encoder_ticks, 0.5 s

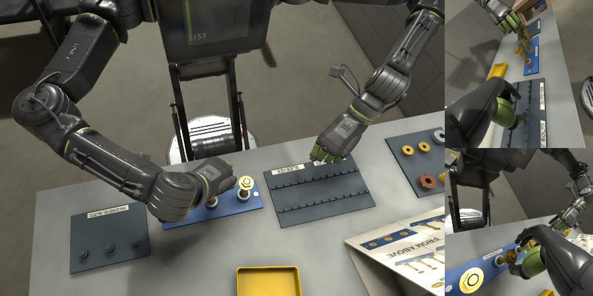R joints 87 32 -86 80 124 -86 -81, 457 -96 155, -1 0 -100, -61 79 0, 46, tips 15 16 125, 24 77 125, 6 78 126, -10 41 66, -21 39 60. L joints 98 68 -107 118 97 -44 -15, 420 205 123, 0 0 -100, -50 87 0, 19, tips 15 -23 124, 15 -71 125, 6 -43 74, -10 -40 65, -21 -39 60. Torso joints 437. Base. Camera 693 -129 786, -46 12 -88, 23 97 1
3035,2416,1073,2956,3455,1069,1123,46,15,16,125,24,77,125,6,78,126,-10,41,66,-21,39,60,3166,2826,832,3391,3154,1544,1877,19,15,-23,124,15,-71,125,6,-43,74,-10,-40,65,-21,-39,60,437,0,0,2048

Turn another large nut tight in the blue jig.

3019,2418,1070,2960,3442,1082,1119,46,15,17,125,24,76,126,6,78,126,-10,41,66,-21,39,60,3165,2826,832,3390,3154,1545,1876,19,15,-23,124,15,-71,125,6,-44,74,-10,-40,65,-21,-39,60,437,0,0,2048
